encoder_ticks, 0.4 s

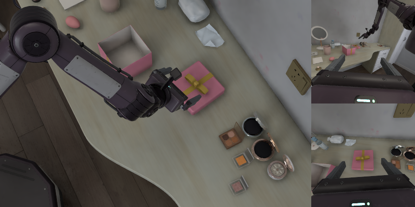R joints 126 28 126 97 43 -21 -7, 459 -657 199, 67 -32 -67, -48 -87 -7, 110. L joints -12 45 7 123 -64 34 -140, 366 101 273, 9 -99 -7, -99 -10 10, 110. Torso joints 730. Camera -102 -771 1374, 38 13 -92, 29 -96 -2
3485,2372,3477,3148,2539,1804,1968,110,1917,2565,2131,3443,1325,2437,456,110,730

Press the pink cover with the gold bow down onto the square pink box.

3309,2381,3590,2977,2441,1763,2075,110,1916,2565,2130,3442,1325,2438,455,110,730
